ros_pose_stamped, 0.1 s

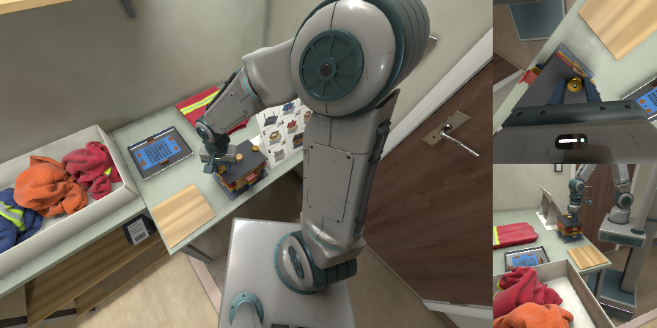R 325 278 134, 0 0 -100, -3 100 0, 35. Base. Head 6 57. Camera -7 157 703, 54 5 -84, 10 -100 0
pose: {position: {x: 0.3246, y: 0.2783, z: 0.1341}, orientation: {x: -0.015, y: 1.000, z: -0.001, w: 0.001}}
gripper: {position: 0.0354}
base: {forward: 0.0000, left: 0.0000, turn_left: 0.000}
head: {pan: 0.099, tilt: 1.000}

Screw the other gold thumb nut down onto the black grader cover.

pose: {position: {x: 0.3236, y: 0.2783, z: 0.1329}, orientation: {x: -0.260, y: 0.965, z: -0.001, w: 0.001}}
gripper: {position: 0.0355}
head: {pan: 0.098, tilt: 1.000}
